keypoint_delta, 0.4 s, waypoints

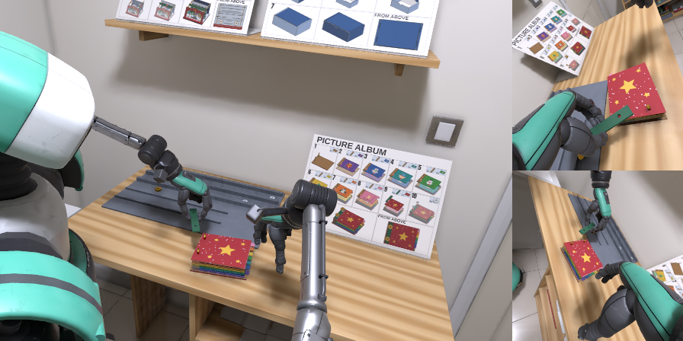R 69 512 615, 0 100 -2, -39 2 92, 86, tips 15 -4 124, 24 97 126, 6 97 125, -10 41 66, -21 39 60. L -131 583 836, -1 100 -4, -98 -2 -22, 15, tips 15 -33 124, 23 -63 125, 6 -63 125, -10 -43 56, -22 -42 51. Base. Camera 679, 3 45 89, 100 -8 0

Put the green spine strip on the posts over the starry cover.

R500499500497501504501501496t500500500i500500500m500500500r500500499l501500500 L555516453523501510495498489t501485495i499509498m499508497r500500500l500500500 B500500500
